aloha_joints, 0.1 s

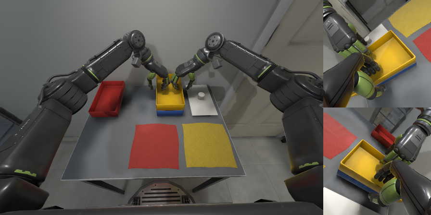R joints 84 32 -78 68 113 -76 -56, 551 -115 92, -3 0 -100, 1 100 0, 38, tips 15 20 124, 21 73 125, 4 73 125, -12 74 122, -28 75 109. L joints 80 13 -66 61 93 -84 -45, 552 6 92, -3 12 -99, 1 99 12, 38, tips 15 -20 124, 22 -73 125, 4 -73 125, -13 -73 121, -27 -76 109. Torso joints 308. Base. Camera 101 -3 490, 63 -2 -77, -3 -100 0
[1.394, 0.218, -1.149, 1.059, 1.618, -1.459, -0.782, 0.40, 0.015, -0.020, 0.124, 0.022, -0.073, 0.125, 0.004, -0.073, 0.125, -0.013, -0.073, 0.121, -0.027, -0.076, 0.109, 1.464, 0.560, -1.355, 1.195, 1.968, -1.327, -0.972, 0.40, 0.015, 0.020, 0.124, 0.021, 0.073, 0.125, 0.004, 0.073, 0.125, -0.012, 0.074, 0.122, -0.028, 0.075, 0.109, 0.308, 0.000, 0.000, 0.000]

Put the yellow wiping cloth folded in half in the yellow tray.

[1.417, 0.230, -1.137, 1.095, 1.617, -1.475, -0.754, 0.40, 0.015, -0.020, 0.124, 0.022, -0.073, 0.125, 0.004, -0.075, 0.125, -0.013, -0.073, 0.121, -0.027, -0.076, 0.109, 1.490, 0.574, -1.341, 1.225, 1.961, -1.334, -0.949, 0.40, 0.015, 0.020, 0.124, 0.020, 0.073, 0.125, 0.004, 0.075, 0.126, -0.012, 0.074, 0.122, -0.028, 0.076, 0.109, 0.308, 0.000, 0.000, 0.000]
